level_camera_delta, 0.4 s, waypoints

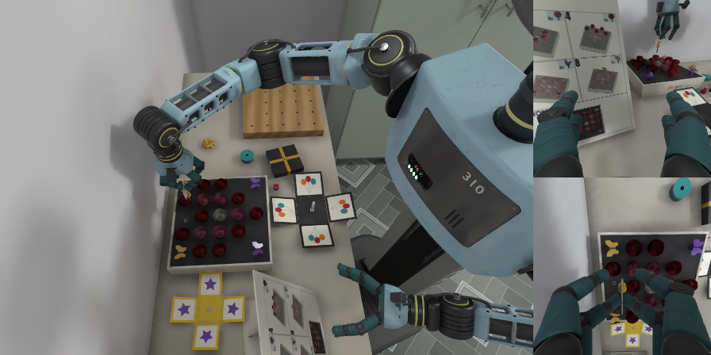R -210 707 431, 1 100 7, 100 -2 5, 33, tips 18 -24 131, 19 25 131, -19 7 126, -19 -7 126. L 161 757 153, -95 26 19, 20 0 98, 112, tips 19 66 131, 19 -66 131, -19 -66 131, -19 66 131. Base. Camera 1642, 0 85 53, 100 1 0

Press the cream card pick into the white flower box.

R483533463499500502501i500500500m500494497r500506497 L500500500500500500500t500500500i500500500m500500500 B500500500
